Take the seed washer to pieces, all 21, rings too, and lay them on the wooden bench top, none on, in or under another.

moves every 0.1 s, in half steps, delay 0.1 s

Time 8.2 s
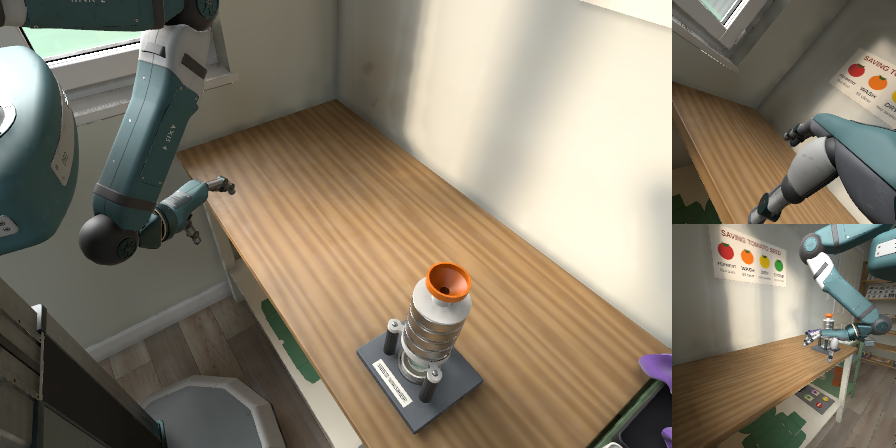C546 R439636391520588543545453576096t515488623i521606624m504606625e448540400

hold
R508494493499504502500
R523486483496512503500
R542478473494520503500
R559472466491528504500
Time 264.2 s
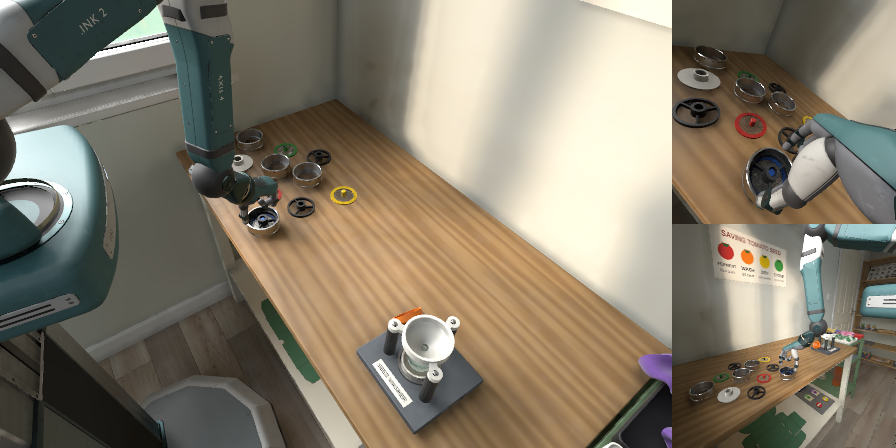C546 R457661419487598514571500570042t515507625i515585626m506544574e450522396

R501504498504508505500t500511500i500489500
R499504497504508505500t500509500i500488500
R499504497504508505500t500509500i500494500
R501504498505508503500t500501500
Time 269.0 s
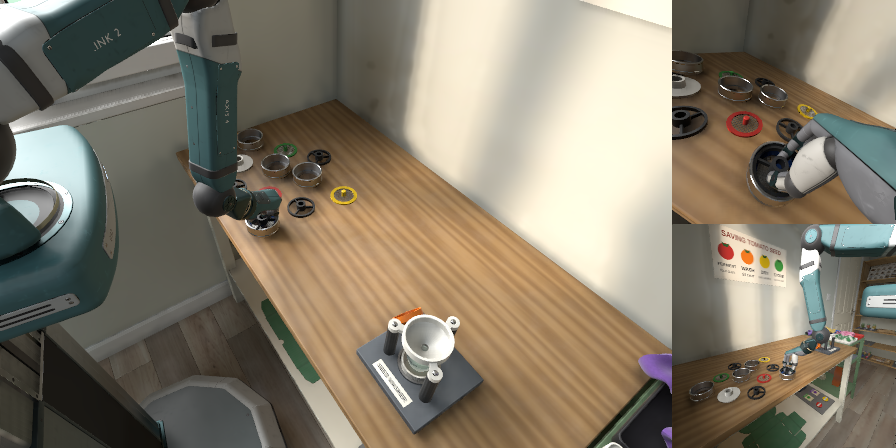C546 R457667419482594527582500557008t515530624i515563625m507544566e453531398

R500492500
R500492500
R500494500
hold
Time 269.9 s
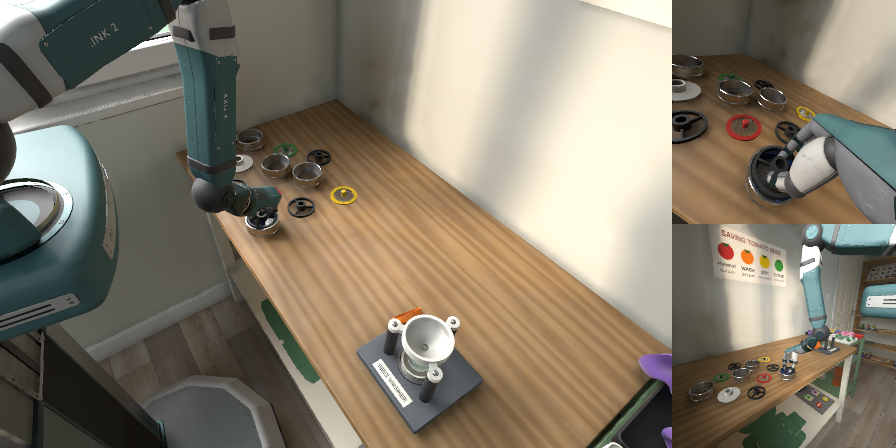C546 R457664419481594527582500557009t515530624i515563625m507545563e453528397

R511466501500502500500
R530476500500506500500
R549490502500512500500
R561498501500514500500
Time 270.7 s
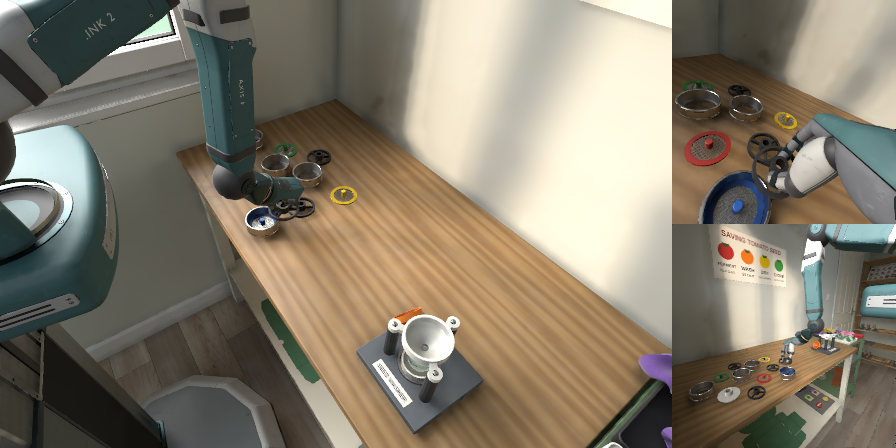C546 R472658420484594529588500547009t515530624i515563625m507545563e459521390

R564502499500512500500
R563500498498510499500
R563500498498510499500
R563500498500510500500
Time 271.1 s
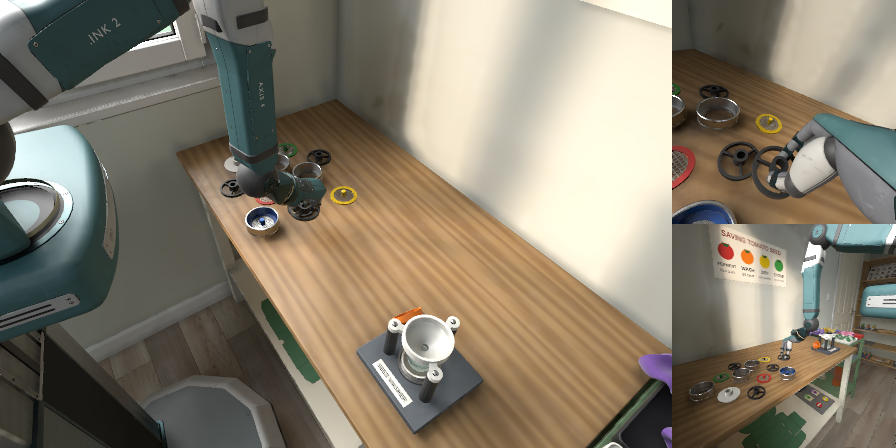C546 R485658420487594530592500540009t515530624i515563625m507545563e464522386

R560502498501510498500
R551516498501508498500
R542534498500506500500
R525542500
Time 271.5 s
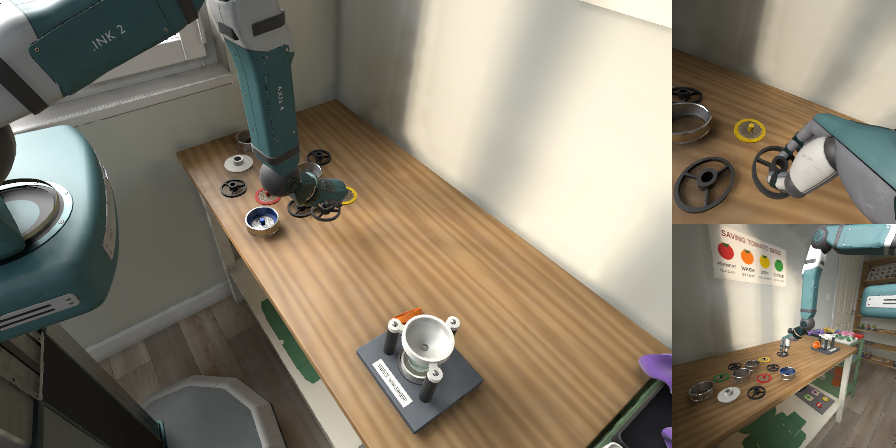C546 R497660420489594531594500534009t515530624i515563625m507545563e468524383

R510540499
R502532496
R502522496
hold
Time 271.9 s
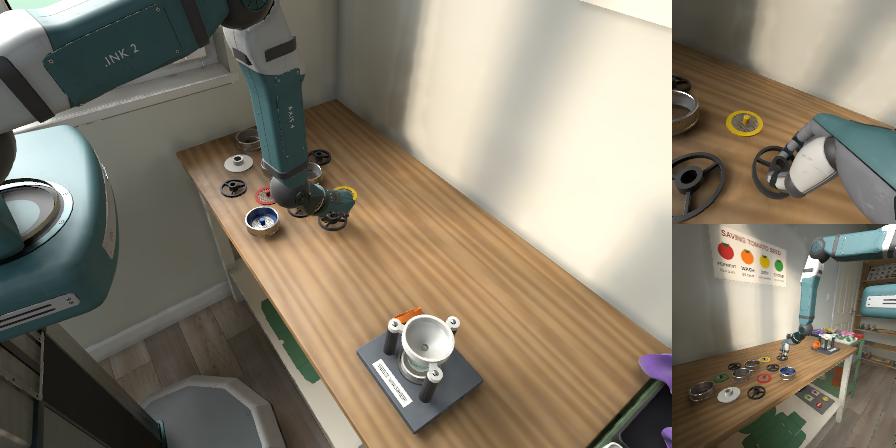C546 R500668420489595531595500532009t515530624i515563625m507545563e471532383

hold
R499500497500500500500
hold
R500500500
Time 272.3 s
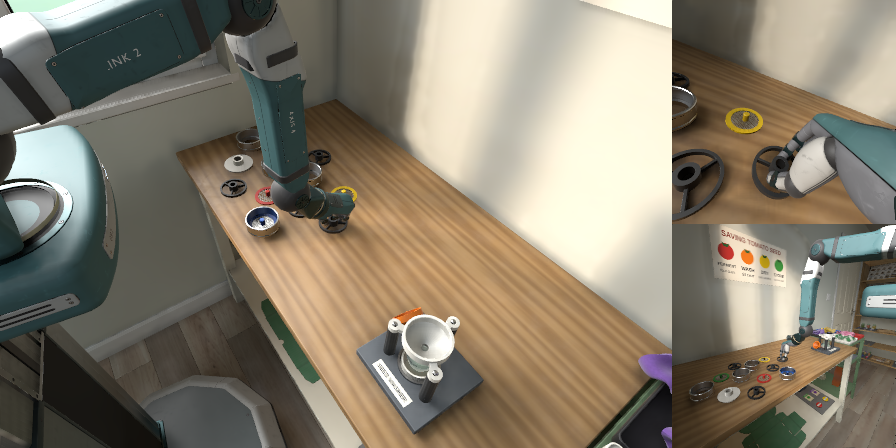C546 R500669420489595531595500532009t515530624i515563625m507545563e471533383

hold
R500500500
R500504500
R500506500
R500506500t499507499
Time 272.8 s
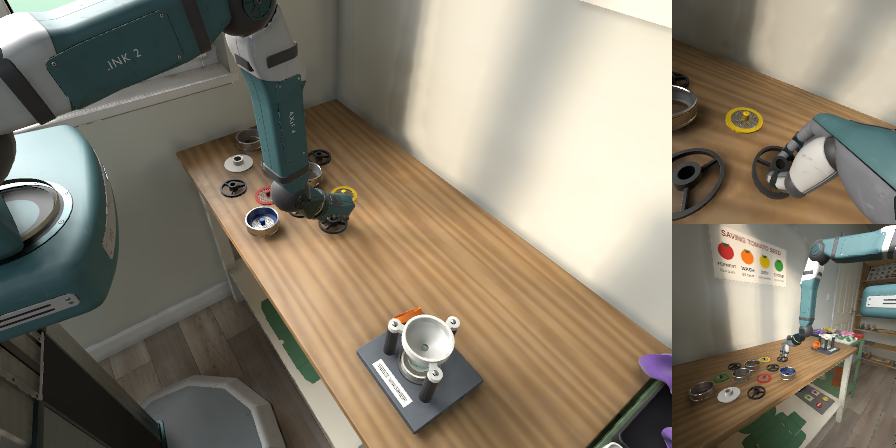C546 R500670420489595531595500532009t515530624i515563625m507545563e471533383

R500506500
R498506499
R500506500
R500506500
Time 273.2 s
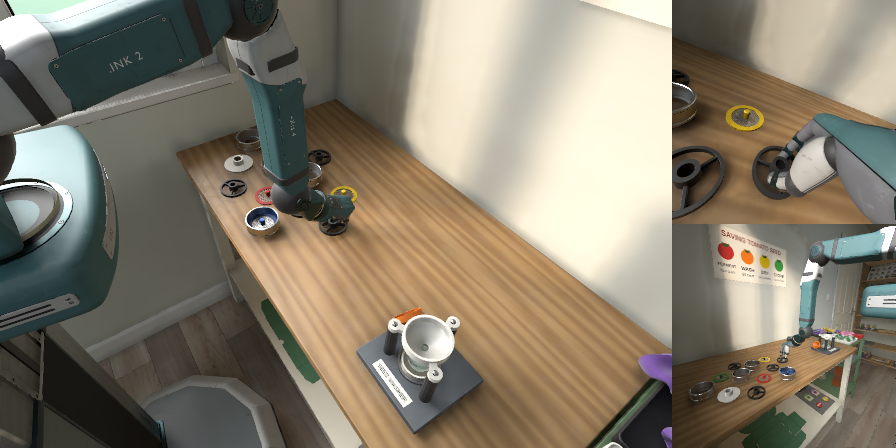C546 R500671420489595531595500532009t514530624i515563625m507545563e471535383

R500506500
R500500500
Rt501506498
hold
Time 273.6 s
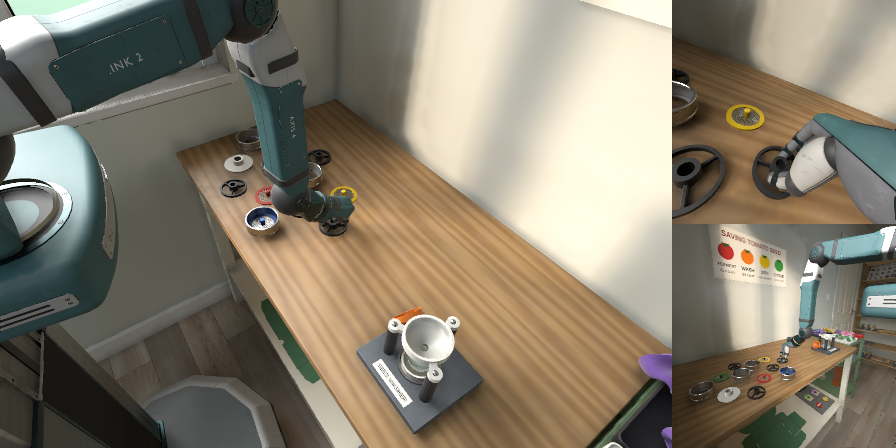C546 R500671420489595531595500532009t514530624i515563625m507545563e471535384

hold
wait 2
Rt501506499i501495499
Rt500502500i500498500
Rt500499500i500501500
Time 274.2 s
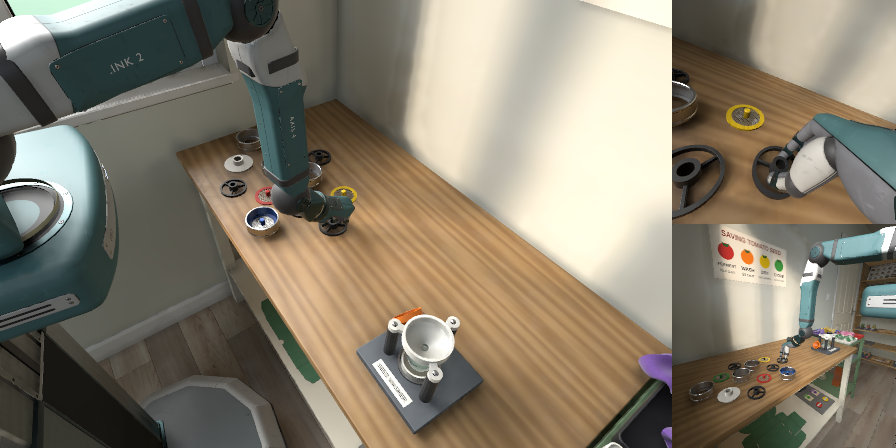C546 R500671420489595531595500532009t514530624i515563625m507545563e471535384

Rt500497500i500503500
Rt500497500
hold
hold
hold
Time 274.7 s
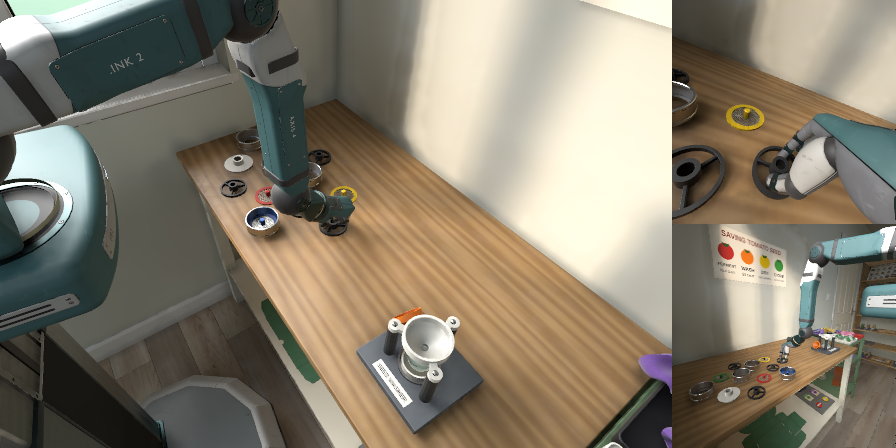C546 R500671420489595531595500532014t514527624i515567626m507545563e471535384

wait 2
R501490498t501503500i500497500m499499511
R499478497t502507499i501493499m499499509
R500464500t502509498i501492498m500500503
R497456501t501499500i500501500m500500502
R484454500500498500500m500499503
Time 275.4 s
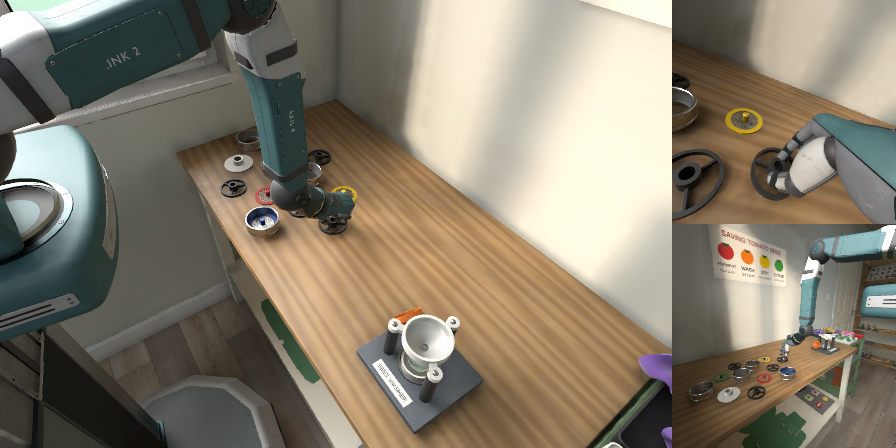C546 R500667420489595531595500532008t515530624i516564625m506544571e471531383

R466458500500496500500i499501500
R448474499500492500500m500500502
R436492500500490500500
R432502499500488500500m500501501
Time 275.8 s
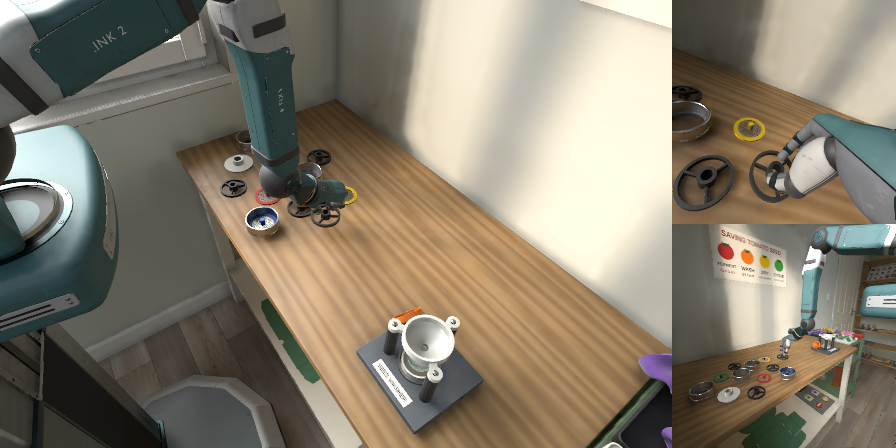C546 R494659419489595531594500535011t515528624i515565625m506543573e467523383

R430502499500488500500
R430500499500488500500
R429502500500488500500
R429502500499488502500
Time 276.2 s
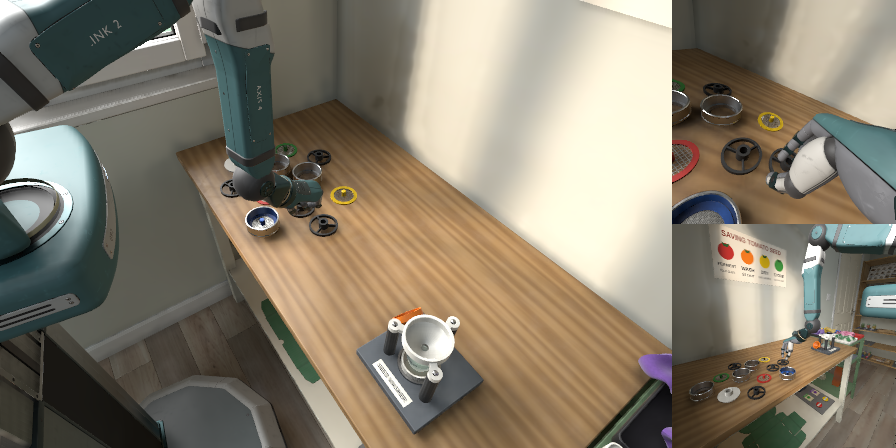C546 R480659419487595530590499543011t515528624i515565625m506544574e463523388

R428500502499486502500
R428498502500486500500
R432502499500486500500
R444510499500488500500
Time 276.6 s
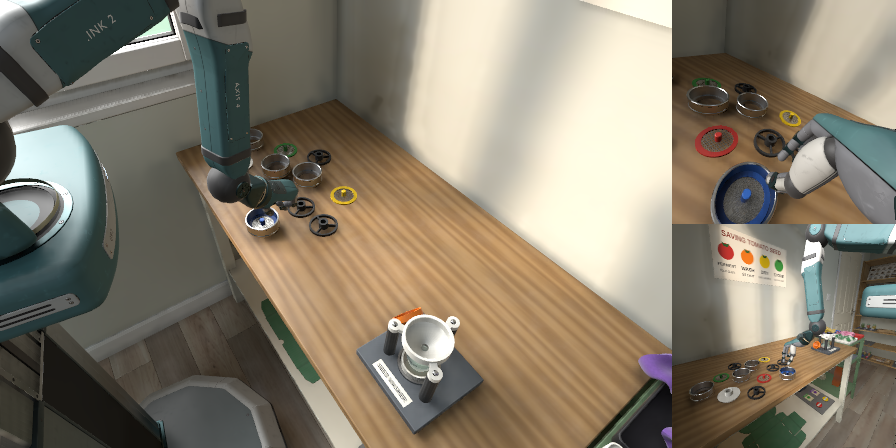C546 R466659419483595528586500552011t515528624i515565625m506544574e456523393

R461518501500492500500
R478520502
R491520500
R498512499500500500500
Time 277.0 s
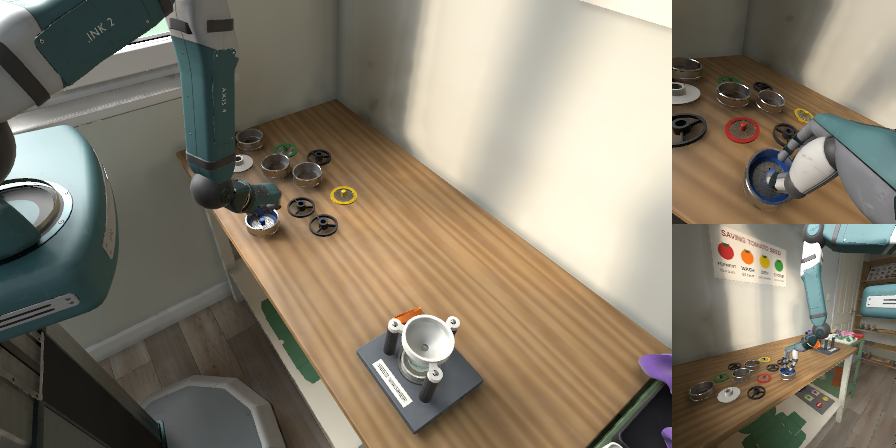C546 R457662419481595527582500557011t515528624i515565625m506544574e452526397

hold
hold
hold
R500504500
R500506500
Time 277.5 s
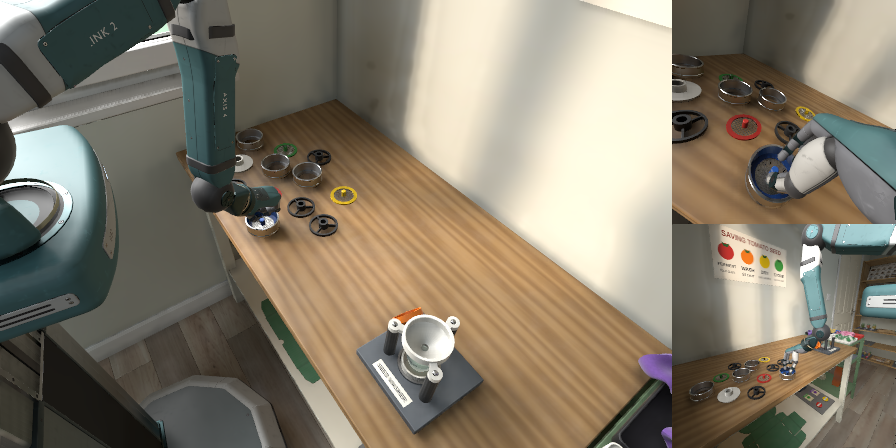C546 R457664418481595527582500557011t515528624i515565625m506544574e453528397

R500508500
R499510502
R500512500
R500510500
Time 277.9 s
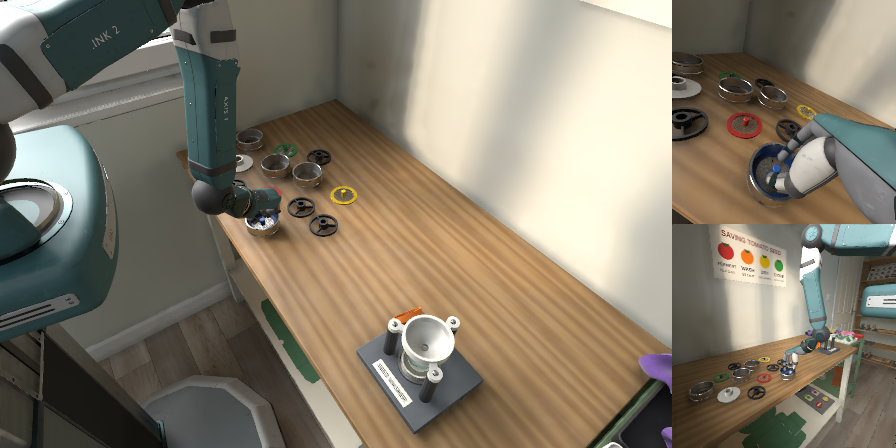C546 R457666419481595527582500557011t515528624i515565625m506544574e453530398

R501510498
R500510500
hold
hold
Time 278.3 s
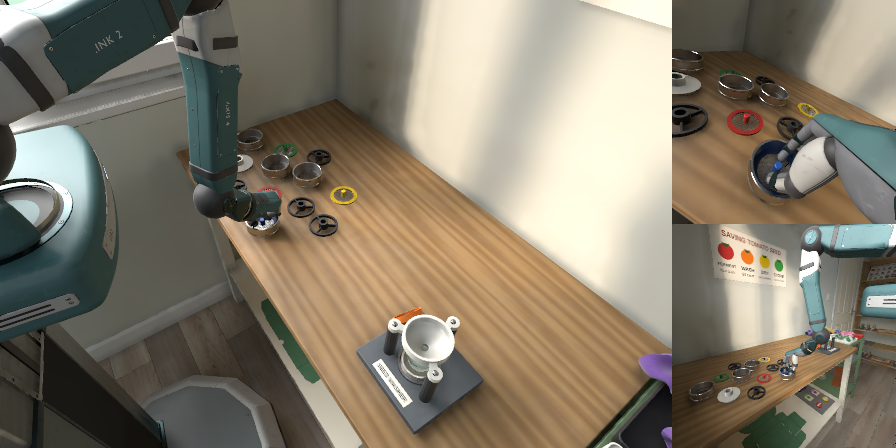C546 R457668419481595527582500557011t515528624i515565625m506544574e453532398

hold
Rt500504500i501495500
hold
Ri501495500
Rt499503500i500495500
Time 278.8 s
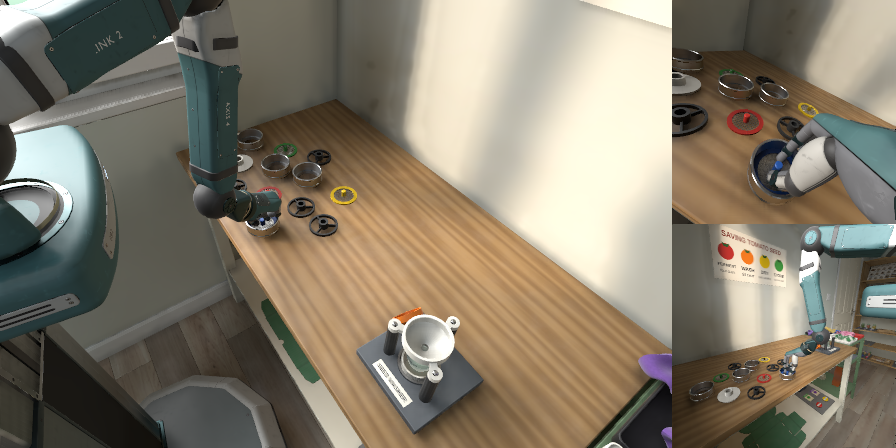C546 R457668419481595527582500557006t516532624i516561625m506544574e453532398

Rt499503500i500495500
Rt500503500i501495500
Rt500499500i500498499
Rt501503499i501495498m500500499
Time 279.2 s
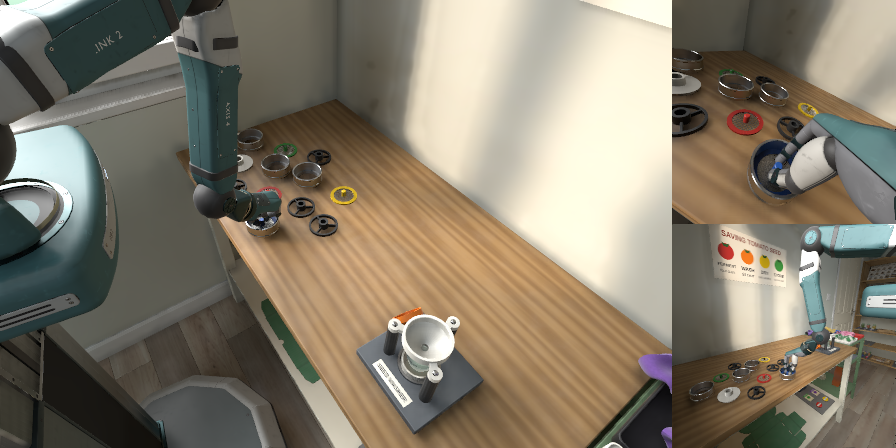C546 R457668419481595527582500557002t515533624i516558626m506544574e453532398

Rt501506498i501493497m500500497
Ri501494498
Rm500500497
Rm500500497
Rm500500497
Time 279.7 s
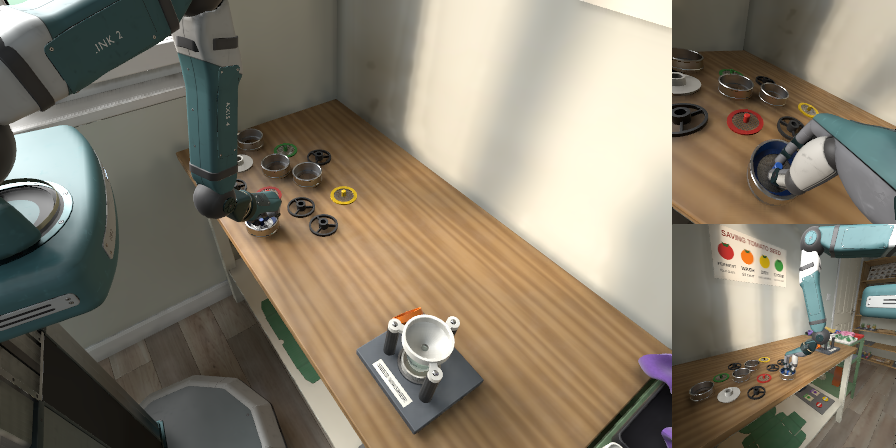C546 R457668419481595527582500557001t515534624i516556625m506544571e453532398

Rm500500497
hold
R501498498m500500497
R500494500
R500492500
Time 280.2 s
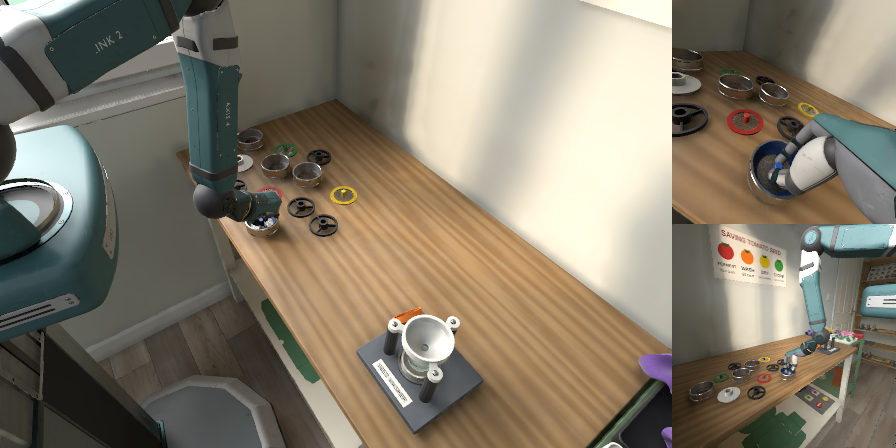C546 R457668419481595527582500557001t515534624i516556625m507544567e453532398

R500490500m500500498
R500490500
R500490500
R500492500
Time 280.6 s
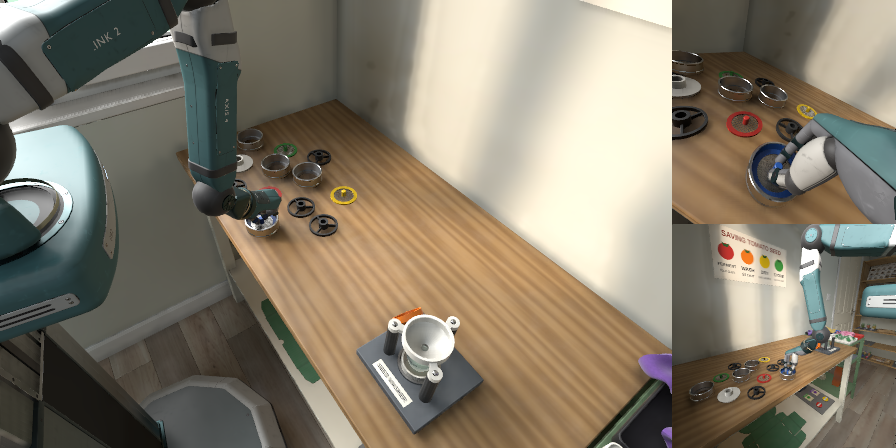C546 R457666419481595527582500557001t515534624i516556625m507544565e453530398

R500492500
R498494499
R498496499
hold
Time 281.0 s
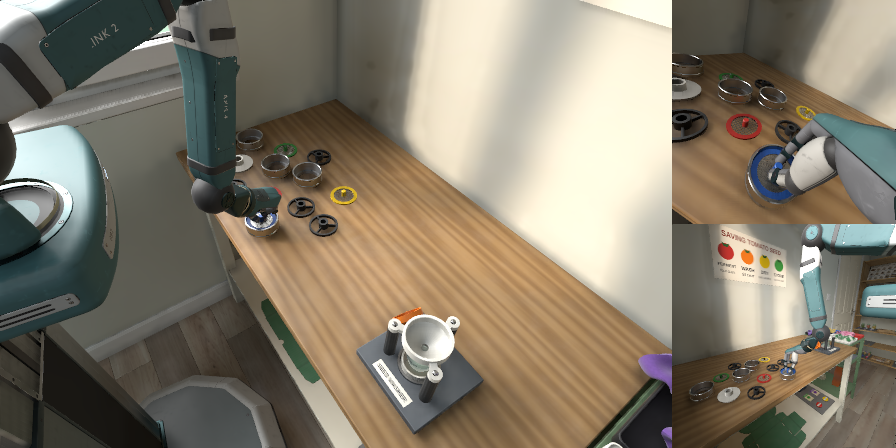C546 R457665419481595527582500557001t515534624i516556625m507544564e453529397

hold
hold
R500492500
R500486500i500496499
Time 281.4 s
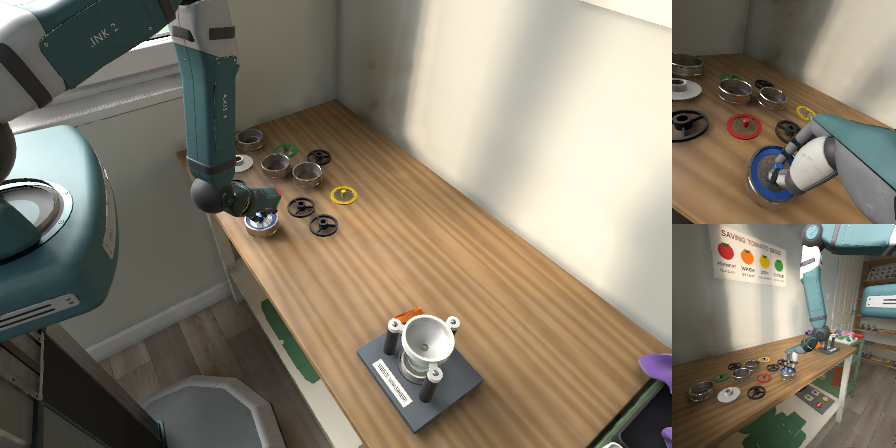C546 R457664418481595527582500557001t515534624i516556625m507544564e453529397

R500478500m500500501
R504474497
R516476491500506500500
R530486482500510500500t500504499
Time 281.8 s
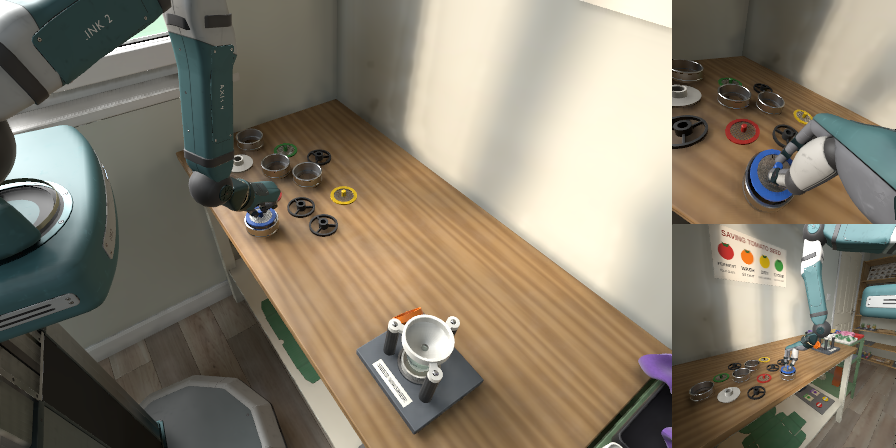C546 R457660418482595527582500557001t515534624i516557625m507544565e452524396

R537494477500512500500
R541500475500512500500
R541502475500514500500
R540502476500514500500
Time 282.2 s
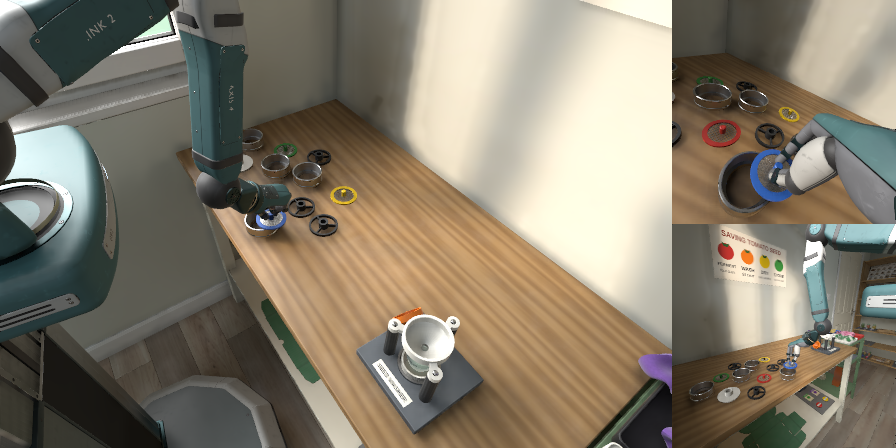C546 R465659414484595528587500549001t515534624i516557625m507544565e457523392

R538500475500512500500
R539500474500512500500
R539500474500512500500
R539506474500512500500
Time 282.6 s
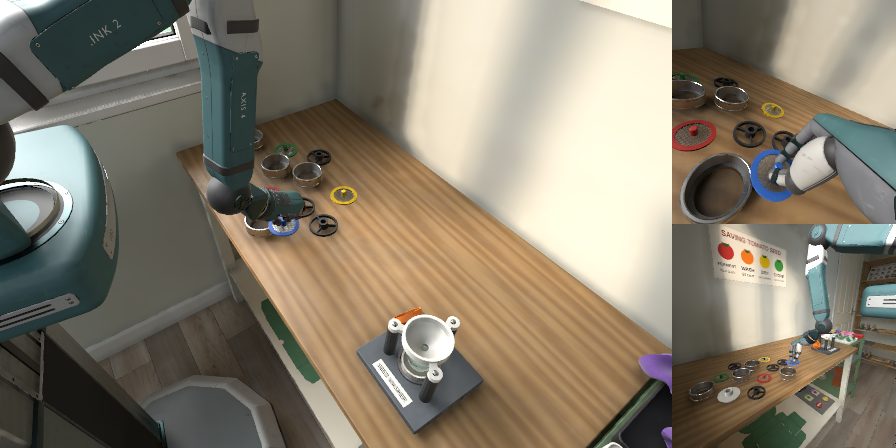C546 R473659409486594530591500541001t515534624i516557625m507544565e463523388

R531520480498510499500
R518534487
R508536493
R503532495
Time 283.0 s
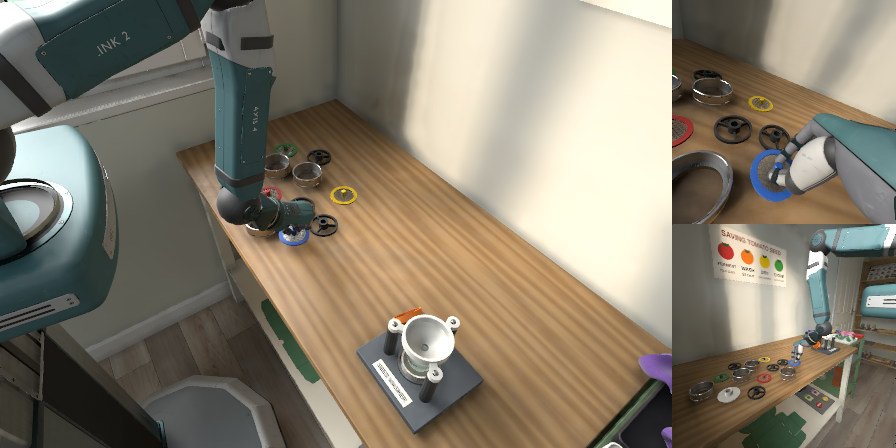C546 R478664405488595530593500536001t515534624i516557625m507544565e467526385

R502524496
R501516498
hold
R500502500
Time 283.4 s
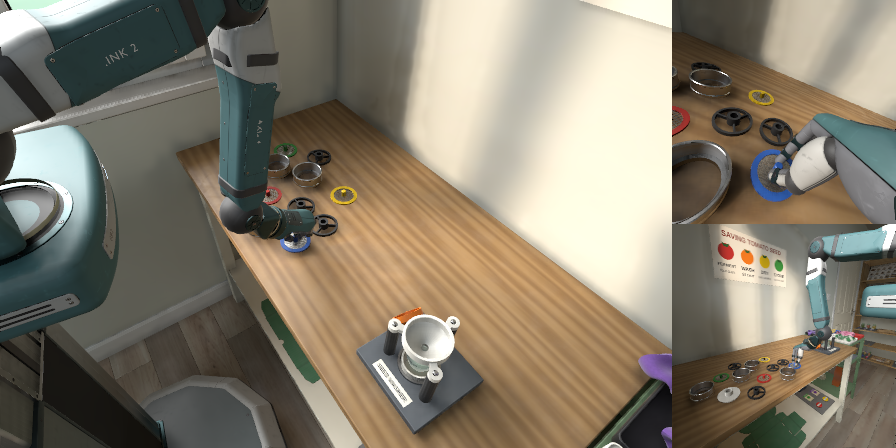C546 R478668405488595530593500536001t515534624i516557625m507544565e469532385

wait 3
R500502500
R500506500
R500508500
R501506503
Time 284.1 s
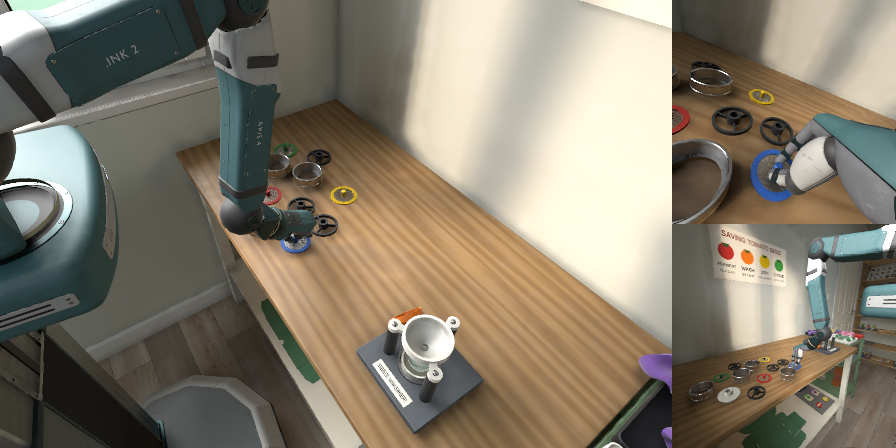C546 R478669405488595530593500536001t515534624i516557625m507544565e469533385

R501506503
R500506500
R498506499
R500506500
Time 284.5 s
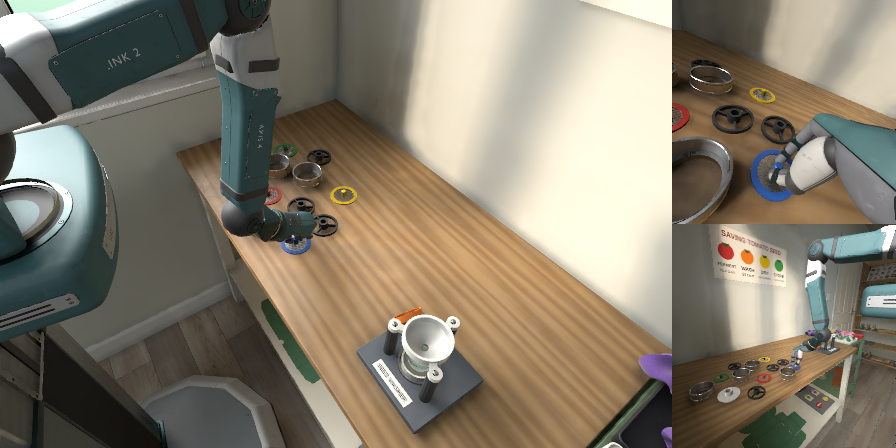C546 R478670405488595530593500536001t515534624i516557625m507544565e469534386

R500508500
R500500500
R500500500500500500500
hold
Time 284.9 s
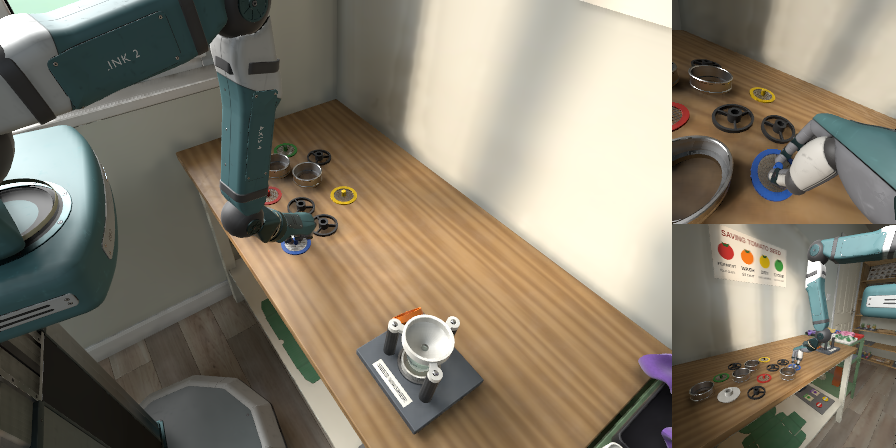C546 R478670405488595530593500536001t515534624i516557625m507544565e469535386

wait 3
Rt500503499i500498499
Rt500501500i500499500
R500500500t500498500i500502500
Rt500496500i500504500
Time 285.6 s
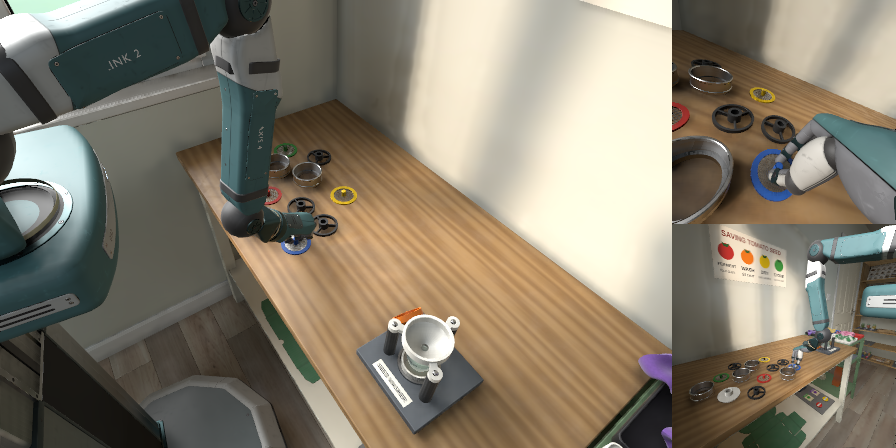C546 R478670405488595530593500536002t515533624i516557626m507544565e469535386

Rt500491500i499511500m500500502
Rt500490500i499510500m500501503
Rt500491500i499506500m500501504
Rt500493500m500501504
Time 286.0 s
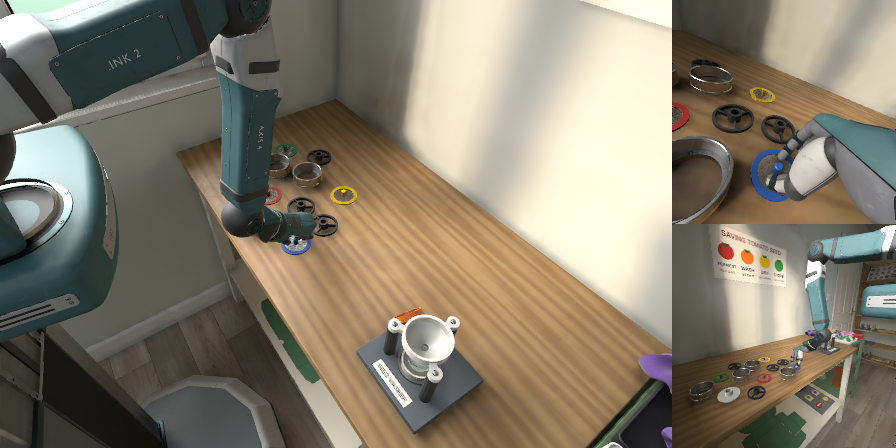C546 R478670405488595530593500536016t515525624i515567625m507545568e469535386

Rt500499501m500500502
Rt500504501m499500502
Rt500502500m499499504
Rt501506499i501495499m500499502
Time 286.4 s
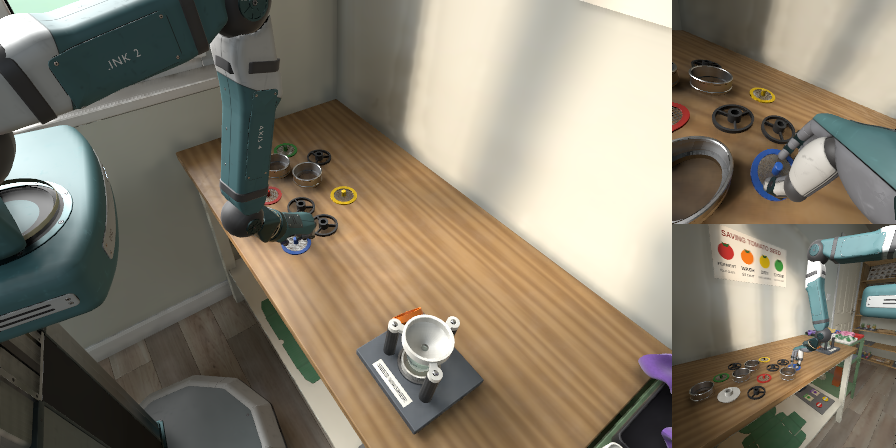C546 R478670405488595530593500536019t515522625i515568625m506545571e469535386

Rt500503500i501500500m500500502
R500494500t500490500i500512500m500500501
R501480498t499481500i499519500
R503462499t499484500
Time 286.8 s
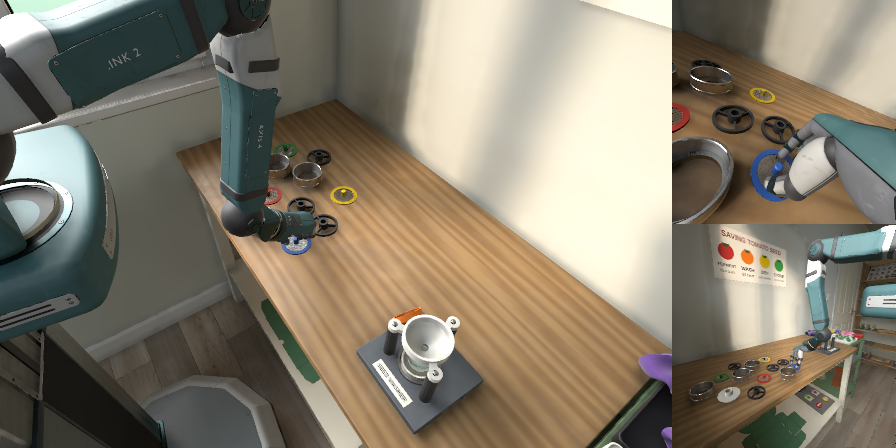C546 R478670405488595530593500536024t515520625i516573626m506544574e469534386

R506446497500502500500t500493500
R516440488498504499500
R533444472496506498500
R550454459493508496500
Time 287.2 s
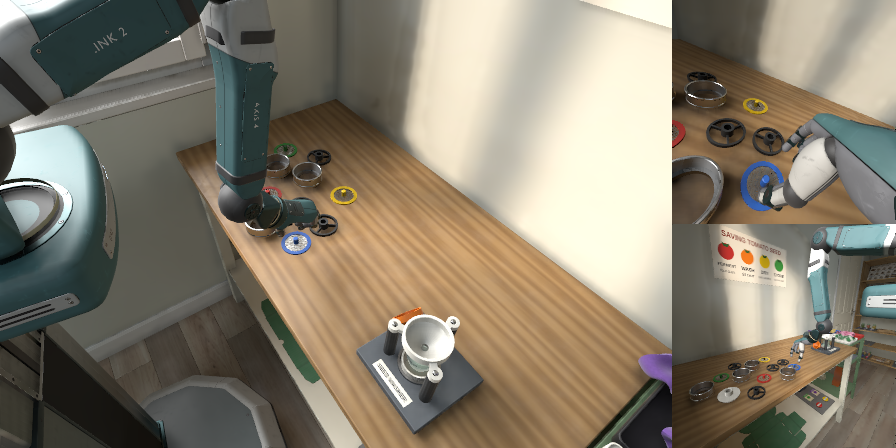C546 R481659404489595530594500534040t515509625i515584625m506544574e468524383

R559460450493510496500
R561464447491510495500
R563464448491510495500
R564464448490508497500
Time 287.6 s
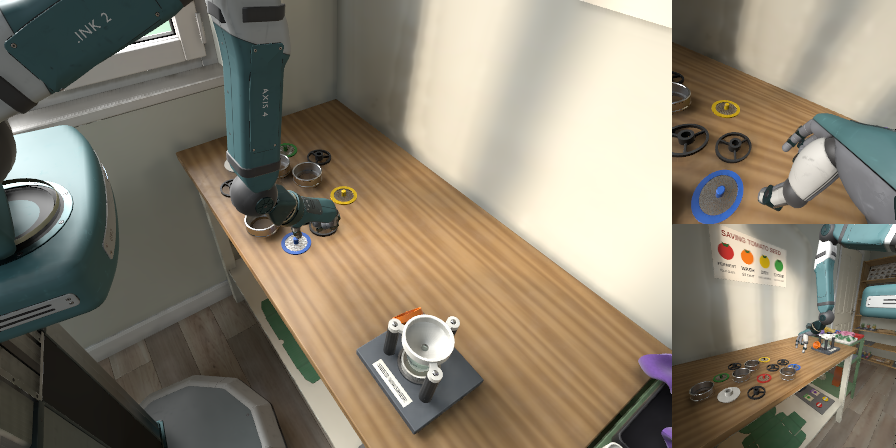C546 R493651394494597525596499528040t515509625i515584625m506544574e472514373

R564464448490508497500
R565462447490508497500
R565462447490508497500
R565464444490508497500
